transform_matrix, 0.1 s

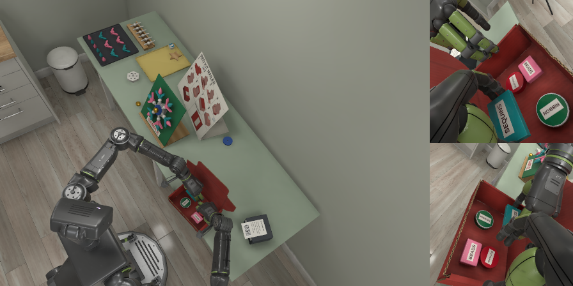R 476 -111 975, 2 1 -100, 4 100 1, 60, tips 15 9 124, 24 85 125, 7 85 125, -10 40 66, -22 39 59. L 506 23 937, 16 3 -99, -15 99 1, 70, tips 15 -5 124, 24 -89 125, 6 -90 126, -10 -43 56, -22 -42 51. Base. Camera 181 -369 2444, 34 33 -88, 81 -57 10
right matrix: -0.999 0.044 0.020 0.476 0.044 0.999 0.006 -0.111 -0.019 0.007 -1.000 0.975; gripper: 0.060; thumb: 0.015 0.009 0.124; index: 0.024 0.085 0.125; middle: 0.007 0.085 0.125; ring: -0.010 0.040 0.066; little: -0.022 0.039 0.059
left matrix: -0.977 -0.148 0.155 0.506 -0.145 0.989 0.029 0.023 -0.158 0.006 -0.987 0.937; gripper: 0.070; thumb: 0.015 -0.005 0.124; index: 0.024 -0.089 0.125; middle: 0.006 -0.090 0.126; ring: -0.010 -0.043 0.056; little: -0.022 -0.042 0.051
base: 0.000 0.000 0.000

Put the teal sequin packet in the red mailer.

right matrix: -0.993 0.114 0.007 0.467 0.114 0.993 -0.001 -0.126 -0.007 0.000 -1.000 0.980; gripper: 0.061; little: -0.021 0.039 0.059
left matrix: -0.976 -0.147 0.159 0.510 -0.145 0.989 0.026 0.020 -0.161 0.003 -0.987 0.917; gripper: 0.055; thumb: 0.016 -0.019 0.124; index: 0.023 -0.082 0.125; middle: 0.005 -0.083 0.125; ring: -0.011 -0.043 0.056; little: -0.021 -0.041 0.051
